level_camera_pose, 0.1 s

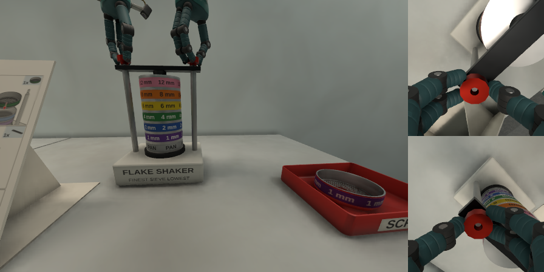R -25 -105 382, -1 100 0, -62 -1 -79, 20, tips 0 -18 145, 12 18 146, -12 19 147. L -194 -104 370, 2 100 2, 70 0 -71, 21, tips 0 19 145, 12 -18 146, -12 -19 146. Base. Head -16 14. Camera 198, 0 25 97, 100 0 0
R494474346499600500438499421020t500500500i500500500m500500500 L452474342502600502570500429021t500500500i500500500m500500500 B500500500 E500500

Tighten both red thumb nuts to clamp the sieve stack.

R494474346499600500410499457005t500516493i500486495m500485495 L451474343502600502532501405006t500487495i500509497m500510497 E501500
